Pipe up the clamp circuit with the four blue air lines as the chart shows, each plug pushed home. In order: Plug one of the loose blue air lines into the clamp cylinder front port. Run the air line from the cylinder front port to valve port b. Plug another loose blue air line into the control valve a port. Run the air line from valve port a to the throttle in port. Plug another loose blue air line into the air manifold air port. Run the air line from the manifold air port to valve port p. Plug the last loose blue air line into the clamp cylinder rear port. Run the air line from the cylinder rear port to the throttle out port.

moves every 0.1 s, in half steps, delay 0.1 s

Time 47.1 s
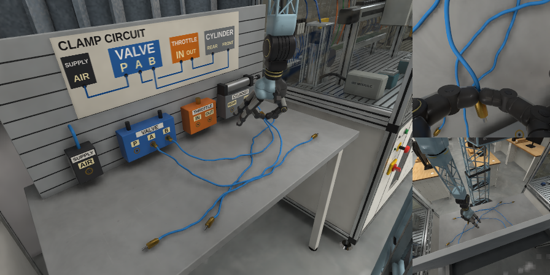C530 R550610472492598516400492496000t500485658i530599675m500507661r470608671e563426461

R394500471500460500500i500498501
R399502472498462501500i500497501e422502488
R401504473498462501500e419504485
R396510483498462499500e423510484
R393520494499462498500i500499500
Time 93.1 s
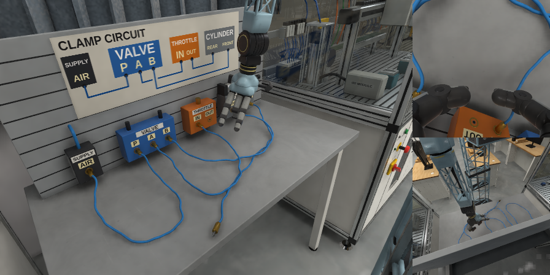C530 R528608479484598507459499409026t500474658i530625657m500524660r470624657e557426461

R471500388496462501500
R473500389496462499500
R477502386498460499500
R472504383498460499500
R471504381496460499500e409508478
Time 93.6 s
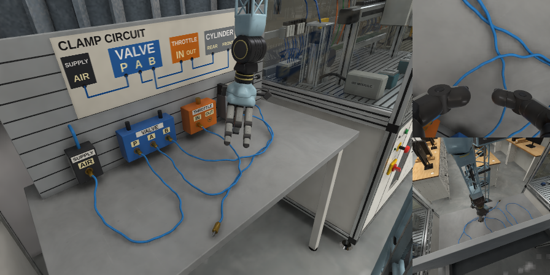C530 R521608447483599498497497400026t500474658i530625657m500524660r470624657e540424458

R471500381496460499500e403508471
R472498385496460499500e399512464
R470500386498460499500e388516454
R471500388498460499500
R471500388498460499500
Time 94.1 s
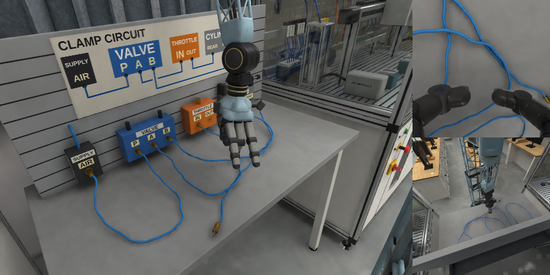C530 R514608421486598491529495404026t500474658i530625657m500524660r470624657e514427450

R473500389496462499500
R473502389496460499500e390522425
R477512388498460499500e390532416
R482524389498460499500e389544406
R482538391498462499500e393558397
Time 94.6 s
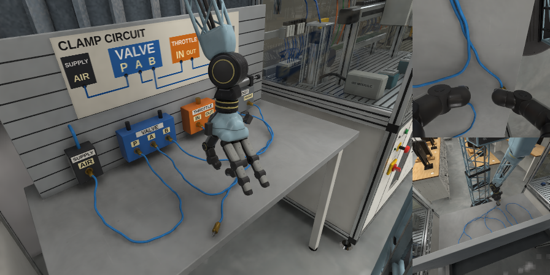C530 R507610389492598483563492423026t500474658i530625657m500524660r470624657e484433431

R483546401498462499500
R485544423498464499500e418552398
R490534449498470499500e436538410
R495518474e464522444
R497504490500494500500e485506475
